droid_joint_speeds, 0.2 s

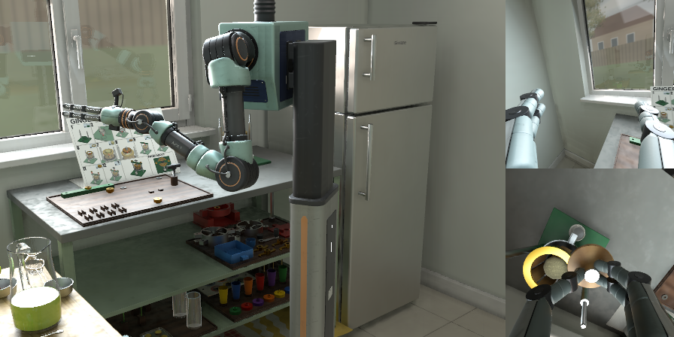R joints 18 56 77 53 -105 -104, 442 -584 197, -8 1 -100, -5 100 2, 11, tips 0 -14 145, 12 14 146, -12 13 146. L joints -14 8 132 -3 -23 91, 548 249 374, 100 -3 9, -1 -98 -18, 126, tips 0 75 145, 12 -74 147, -12 -74 147. Torso joints 852. Base. Camera -609 1650 650, 38 -89 -26, -92 -39 -1

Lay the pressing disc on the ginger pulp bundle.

[0.43, 0.00, -0.83, -0.27, 0.27, -0.18, 1.00, 0.000, 0.000, 0.000, 0.000, 0.000, 0.000, 0.000, 0.000, 0.000, 0.00, 0.01, 0.00, -0.01, 0.00, 0.02, 0.00, 0.000, 0.000, 0.000, 0.000, 0.000, 0.000, 0.000, 0.000, 0.000, 0.000, 0.000, 0.000, 0.00]
